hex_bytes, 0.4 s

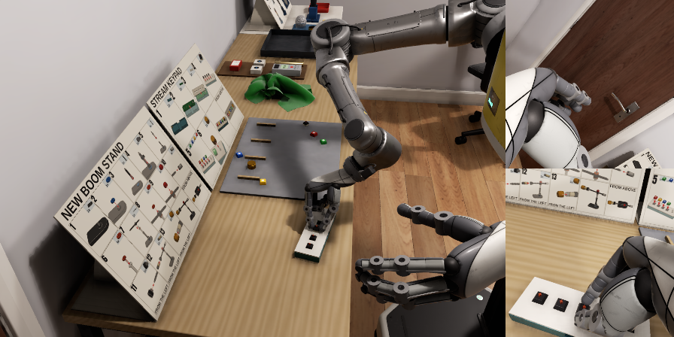R 128 755 831, -17 91 -38, -92 0 40, 2, tips 16 37 135, 17 62 136, 7 47 74, -11 45 66. L 155 407 420, -79 20 58, 57 -10 82, 104, tips 9 10 133, 25 -112 135, 6 -113 135, -11 -113 131. Base. Camera 794, -2 58 82, 100 3 0

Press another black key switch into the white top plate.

81E7F77C9800800800F0C7FD7D3802800828801800800800800800800800800800800800800000800800800800800800800800800800800800800800800
